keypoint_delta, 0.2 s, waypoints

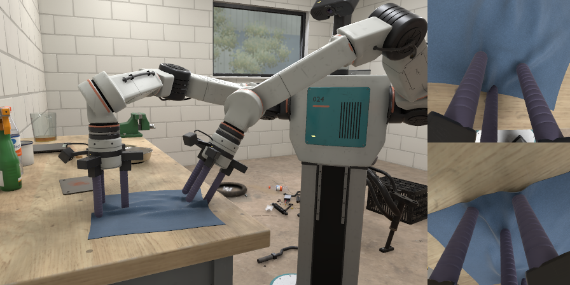R -234 263 671, -1 100 0, -69 0 72, 54. L -47 255 716, -50 86 -12, -62 -26 74, 49. Camera 276, 0 17 98, 100 0 0

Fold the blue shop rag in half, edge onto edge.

R505503501490501511510501490 L503507501511504489491496512
